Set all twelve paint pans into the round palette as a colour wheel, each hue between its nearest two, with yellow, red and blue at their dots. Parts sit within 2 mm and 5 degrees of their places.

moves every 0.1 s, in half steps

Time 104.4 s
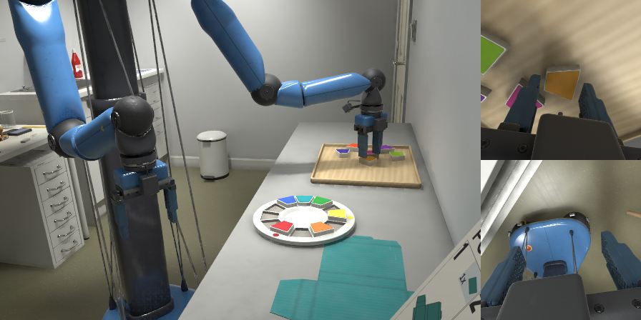C518 R449601443500600500417500444094e394565496 L596612569500600500414500449049e516555568

L498520502
L500518500
L500514500
L500508500
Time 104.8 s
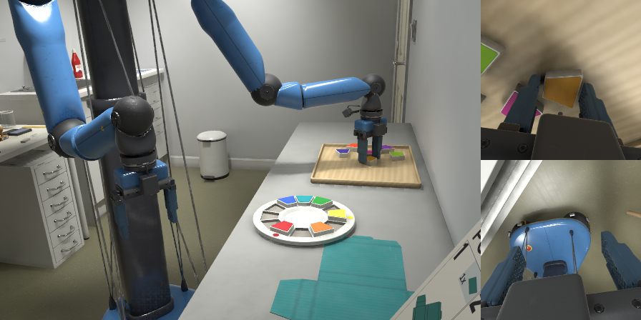C518 R449601443500600500417500444094e394565496 L596616569500600500414500449049e516555568

L500504500
hold
hold
L500498500500500500486
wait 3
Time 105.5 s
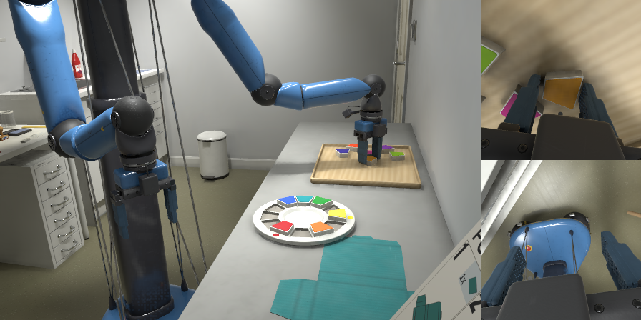C518 R449601443500600500417500444094e394565496 L596616569500600500414500449049e516555568

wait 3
L500500500500500500494
hold
hold
L500498500
L498494500
L498484500
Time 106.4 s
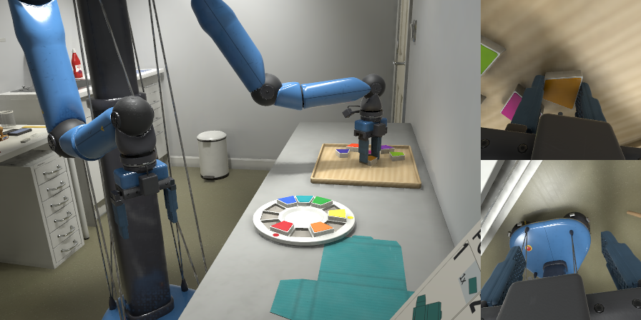C518 R449601443500600500417500444094e394565496 L596616569500600500414500449040e516555568

L500472500
L500462500
L500458498500498500500
L497464490500494500500
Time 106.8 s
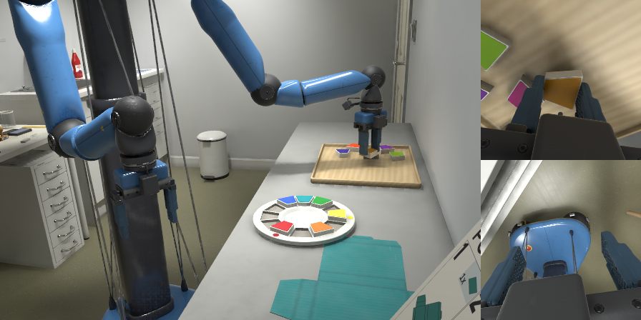C518 R449601443500600500417500444094e394565496 L596609569501600500414500449040e516555568

L493470483500490500500
L486480472500486500500
L482490462500480500500
L477496451500474500500
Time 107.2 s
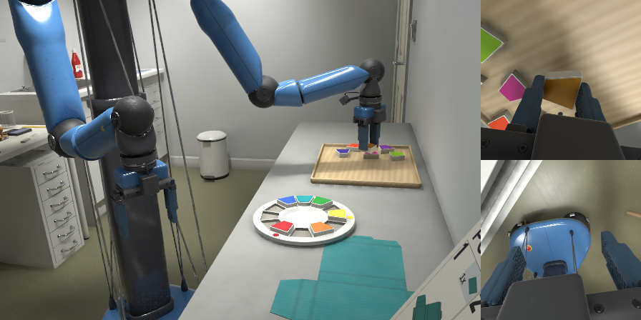C518 R449601443500600500417500444094e394565496 L593604563501600500420501440040e514556566

L471498441500470500500
L469498436500466500500
L466498434498464502500
L468498432498464500500
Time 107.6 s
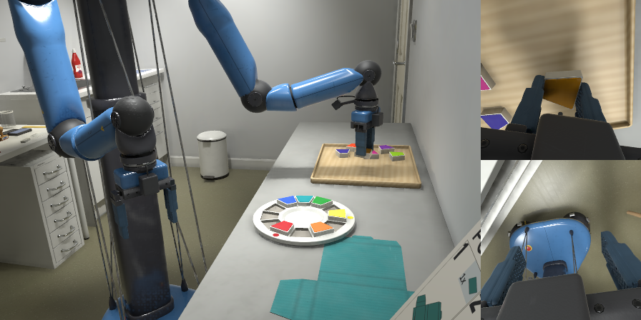C518 R449601443500600500417500444094e394565496 L586604549501600500438501422040e509558561

L470502430500464500500
L469502428500464500500
L469500428498464500500
L469500428498464500500
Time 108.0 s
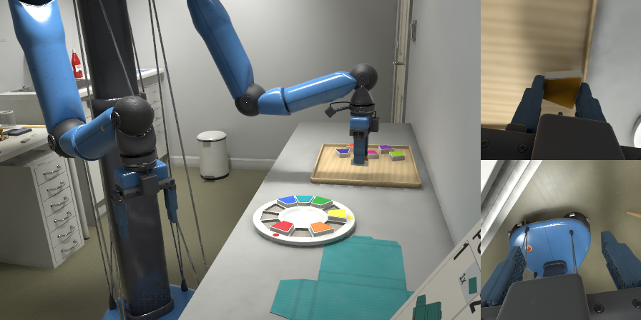C518 R449601443500600500417500444094e394565496 L579604534501600500462501408040e504560557

L467498428498464500500
L468498430500464500500
L468496430500462502500
L468496430498462502500
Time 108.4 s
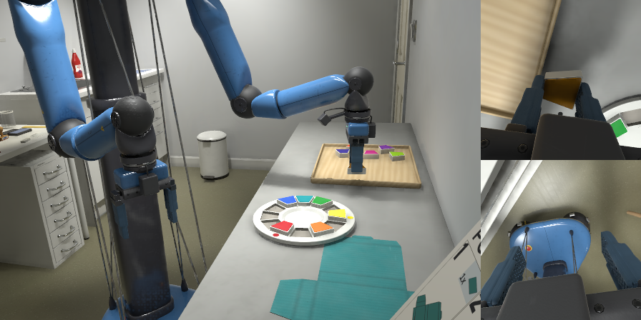C518 R449601443500600500417500444094e394565496 L572604518500600501489501401040e502560553

L468498430498464500500
L466498432500464500500
L468498432500464500500
L468498430498464500500
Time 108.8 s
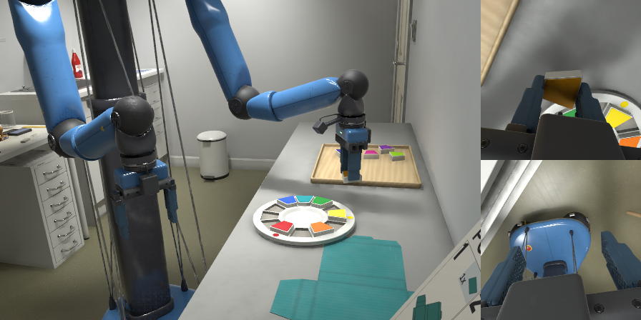C518 R449601443500600500417500444094e394565496 L564603503500600501517501401040e500560548

L468500430498464500500
L470500432500462500500
L470498432500462500500
L468498430498464500500
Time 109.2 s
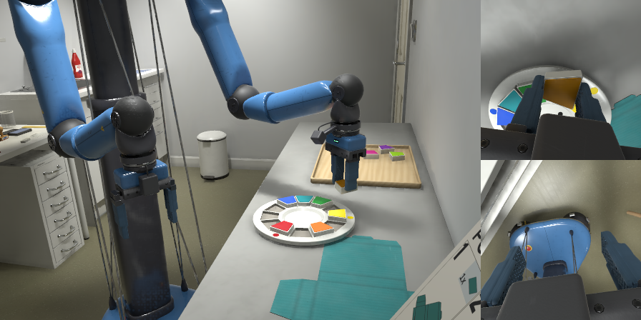C518 R449601443500600500417500444094e394565496 L557603488500600501544501410040e500558541

L468500432498464500500
L470500434500466500500
L471502438500468500500
L474502447498472500500
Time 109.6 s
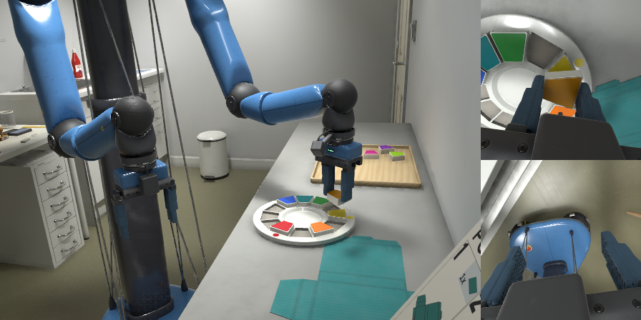C518 R449601443500600500417500444094e394565496 L550604473500600501566501425040e500555534

L480504458498478500500
L486510470500484500500
L489518479500488500500
L494524489
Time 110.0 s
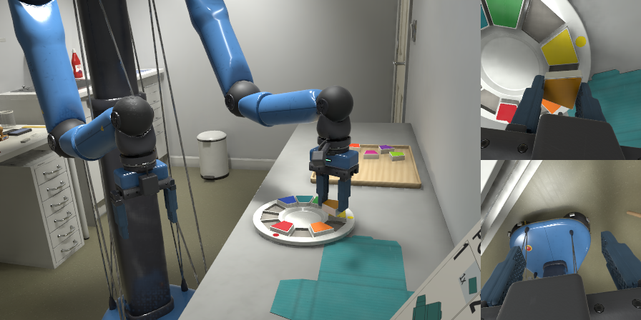C518 R449601443500600500417500444094e394565496 L547606466500600501575501434040e500554530

L495526497
L498526500
L500522500
L500512500
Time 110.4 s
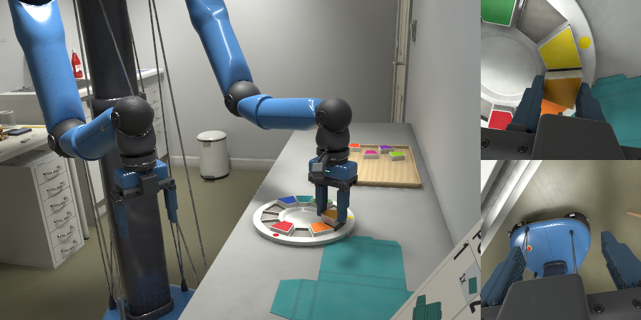C518 R449601443500600500417500444094e394565496 L546612465500600501576501435040e499554530

L500504500
hold
hold
hold
L500502500500498500500
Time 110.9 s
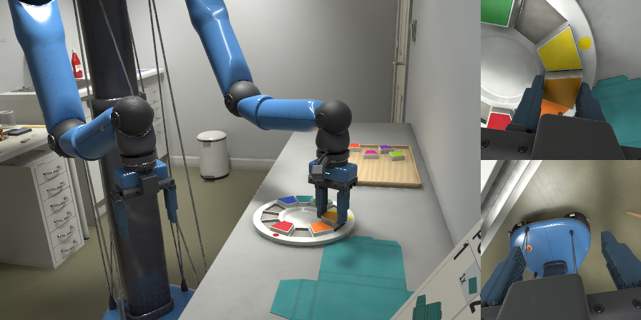C518 R449601443500600500417500444094e394565496 L546613465500600501576501434040e499554530

L502502498
L502502498500498500500
L502502498
hold
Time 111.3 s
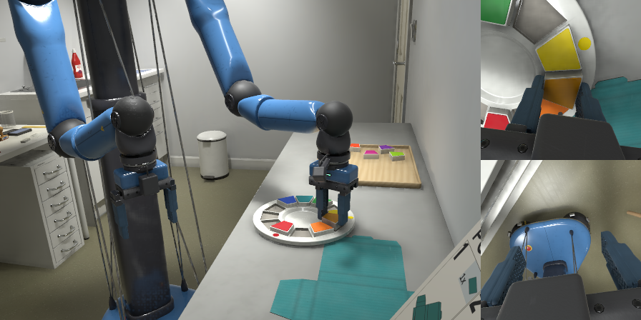C518 R449601443500600500417500444094e394565496 L546613465500600501576501436040e500553530

L500500500
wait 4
L498500500
hold
L500502500
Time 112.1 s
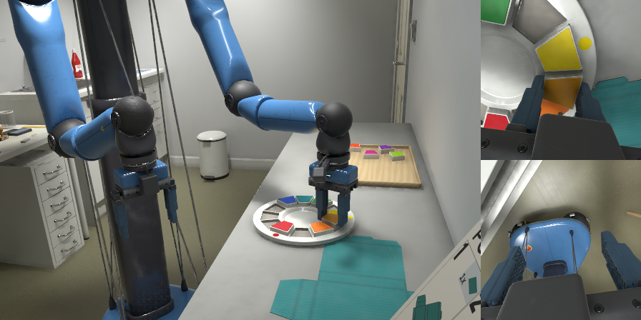C518 R449601443500600500417500444094e394565496 L546614465500600501577501436040e499553530

L500502500
L500502500
L500504500
L500506502
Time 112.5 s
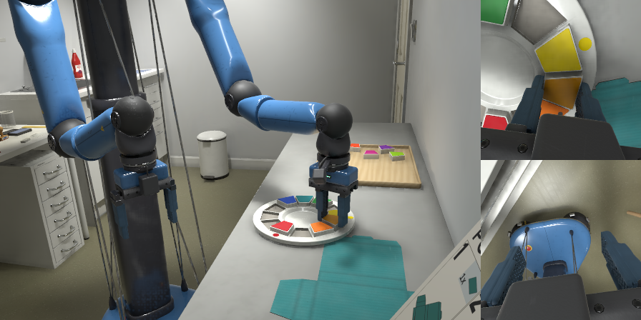C518 R449601443500600500417500444094e394565496 L546615465500600501577501436040e500553530

L500506502
hold
L498502500
hold
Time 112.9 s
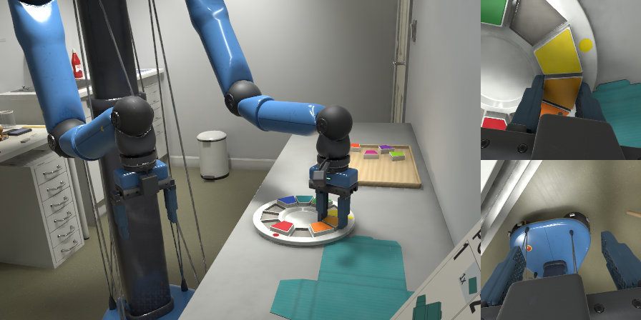C518 R449601443500600500417500444094e394565496 L546616465500600500576501436040e499553530

hold
hold
L500500500500500500514
L500500500500500500509
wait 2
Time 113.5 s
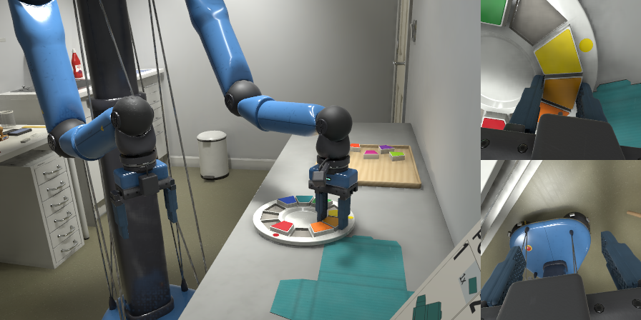C518 R449601443500600500417500444094e394565496 L546616465500600501576501436050e499553530

hold
hold
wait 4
L500496500
L500490500
